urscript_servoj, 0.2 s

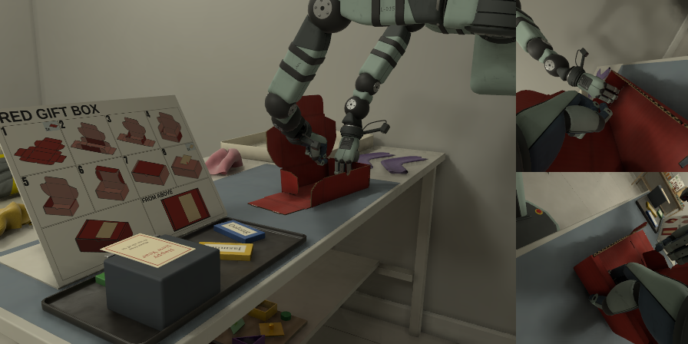R joints 102 14 24 91 4 -15 -99, 456 -122 798, 0 -26 -97, 0 97 -26, 4, tips 14 31 104, 20 49 105, 4 47 104, -11 46 102. L joints 97 3 3 73 -53 -19 -83, 496 16 853, 9 -29 -95, 17 95 -27, 0, tips 29 -55 86, 17 -35 53, 5 -33 54, -8 -32 49. Torso joints 784. Base. Camera -48 1101 1123, 54 -81 -23, -83 -56 1
servoj([1.7789, 0.2454, 0.4117, 1.5871, 0.0731, -0.2582, -1.7294]) # right
rq_move(241) # right
set_thumb([0.014, 0.031, 0.104]) # right
set_index([0.020, 0.049, 0.105]) # right
set_middle([0.004, 0.047, 0.104]) # right
set_ring([-0.011, 0.046, 0.102]) # right
servoj([1.6926, 0.0442, 0.0579, 1.2666, -0.9312, -0.3259, -1.4537]) # left
rq_move(255) # left
set_thumb([0.029, -0.055, 0.086]) # left
set_index([0.017, -0.035, 0.053]) # left
set_middle([0.005, -0.033, 0.054]) # left
set_ring([-0.008, -0.032, 0.049]) # left
set_torso([0.784])
set_base([0.000, 0.000, 0.0000])

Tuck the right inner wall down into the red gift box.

servoj([1.7741, 0.2156, 0.3955, 1.5504, 0.0573, -0.3196, -1.7911]) # right
rq_move(255) # right
set_thumb([0.012, 0.056, 0.092]) # right
set_index([0.017, 0.035, 0.099]) # right
set_middle([0.004, 0.042, 0.101]) # right
servoj([1.8246, 0.0653, -0.0183, 1.6395, -0.9230, -0.0723, -1.5817]) # left
set_thumb([0.028, -0.055, 0.086]) # left
set_index([0.018, -0.035, 0.053]) # left
